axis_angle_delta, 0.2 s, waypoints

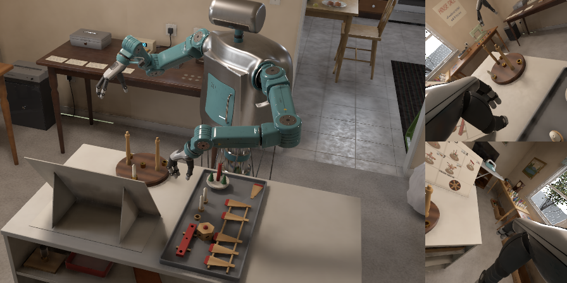R 484 -295 230, 0 0 -100, 100 0 0, 96, tips 15 -12 123, 21 106 124, 4 106 125. L 469 268 138, -6 5 -100, -47 88 7, 27, tips 15 -26 124, 21 -68 125, 4 -68 125. Base. Camera 1205 1465 1157, -50 -69 -53, -83 56 6

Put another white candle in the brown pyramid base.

right rotation: -0.97 0.14 -0.19 0.1
left position: -2.0 3.6 -0.9; rotation: -0.07 -0.03 -1.00 16.5; gripper: 2.7; thumb: 0.0 0.0 0.0; index: 0.0 0.0 0.0; middle: 0.0 0.1 0.0
base: 0.0 0.0 0.0
